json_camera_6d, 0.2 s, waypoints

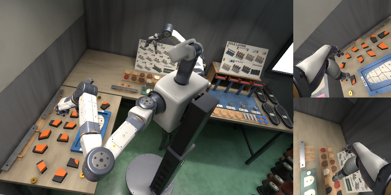R 34 -385 1431, -16 72 68, -70 -57 43, 96, tips 15 -12 123, 21 106 124, 4 106 125, -13 107 122, -28 104 102. L -394 82 922, -17 72 68, 98 18 5, 71, tips 15 -4 125, 24 -88 125, 6 -91 125, -10 -40 66, -21 -39 60. Camera 1066, 16 -72 -68
{"right": {"position": [0.034, -0.385, 1.431], "rotation": [-0.696, 0.404, -0.594, -0.700, -0.569, 0.432], "gripper": 0.096, "thumb": [0.015, -0.012, 0.123], "index": [0.021, 0.106, 0.124], "middle": [0.004, 0.106, 0.125], "ring": [-0.013, 0.107, 0.122], "little": [-0.028, 0.104, 0.102]}, "left": {"position": [-0.394, 0.082, 0.922], "rotation": [0.087, -0.674, 0.734, 0.982, 0.181, 0.050], "gripper": 0.071, "thumb": [0.015, -0.004, 0.125], "index": [0.024, -0.088, 0.125], "middle": [0.006, -0.091, 0.125], "ring": [-0.010, -0.040, 0.066], "little": [-0.021, -0.039, 0.060]}}

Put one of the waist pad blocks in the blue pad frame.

{"right": {"position": [0.034, -0.386, 1.431], "rotation": [-0.696, 0.404, -0.594, -0.700, -0.569, 0.433], "gripper": 0.096, "thumb": [0.015, -0.012, 0.123], "index": [0.021, 0.106, 0.124], "middle": [0.004, 0.106, 0.125], "ring": [-0.013, 0.107, 0.122], "little": [-0.028, 0.104, 0.102]}, "left": {"position": [-0.406, 0.095, 0.941], "rotation": [0.080, -0.676, 0.732, 0.983, 0.177, 0.056], "gripper": 0.062, "thumb": [0.015, -0.009, 0.124], "index": [0.024, -0.084, 0.125], "middle": [0.006, -0.086, 0.125], "ring": [-0.010, -0.040, 0.067], "little": [-0.022, -0.039, 0.060]}}
